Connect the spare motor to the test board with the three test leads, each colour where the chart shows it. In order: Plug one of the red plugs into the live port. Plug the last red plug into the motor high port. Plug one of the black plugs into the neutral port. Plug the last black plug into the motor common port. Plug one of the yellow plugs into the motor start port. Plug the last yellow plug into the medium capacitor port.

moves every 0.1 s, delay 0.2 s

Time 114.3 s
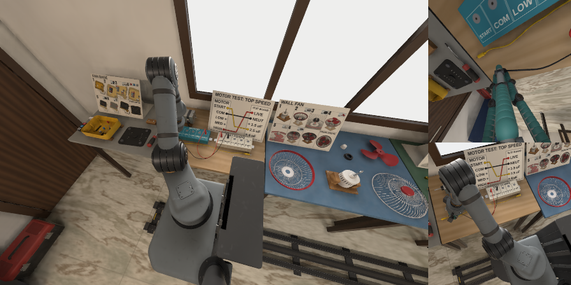C554 R431687396473596509596527501015e455562367 E423554

R506496511501496490500
R504496510501496490500
R503496509501495489500
R505497509501495488500
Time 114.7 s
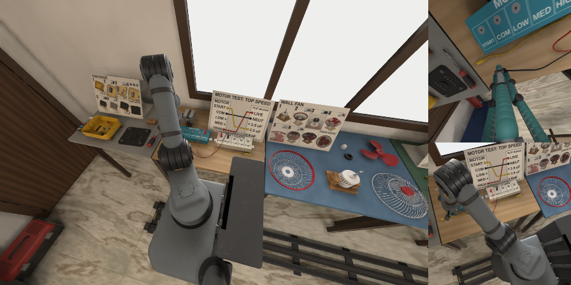C554 R433685400486599509599513508014e451561366 E423554

R506497510501496488500
R506497510501496488500
R507497509501496488500
R507498509501496488500
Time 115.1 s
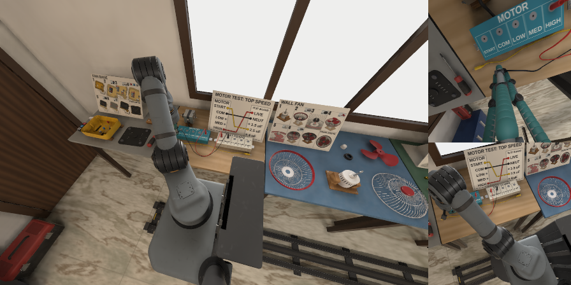C554 R435683405502600510599496515014e444562365 E423554

R507497509500496488500
R507497509500496488500
R506498509501495489500
R506499510501495489500
